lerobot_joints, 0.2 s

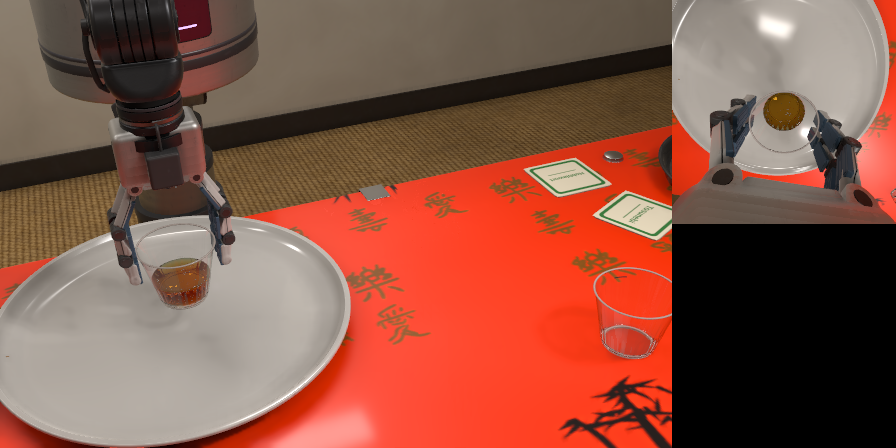R joints 7 69 88 1 23 -8, 531 -61 98, 0 0 -100, 0 100 0, 84. Torso joints 205. Camera 1260 -115 570, -80 26 -53, 34 94 -4
{"j1.pos": 7.0, "j2.pos": 69.0, "j3.pos": 88.0, "j4.pos": 0.6, "j5.pos": 23.0, "j6.pos": -7.6, "grip.pos": 70, "t1.pos": 205.0}

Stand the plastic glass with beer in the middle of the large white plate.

{"j1.pos": 7.9, "j2.pos": 70.1, "j3.pos": 87.0, "j4.pos": 0.3, "j5.pos": 23.0, "j6.pos": -8.2, "grip.pos": 69, "t1.pos": 205.0}
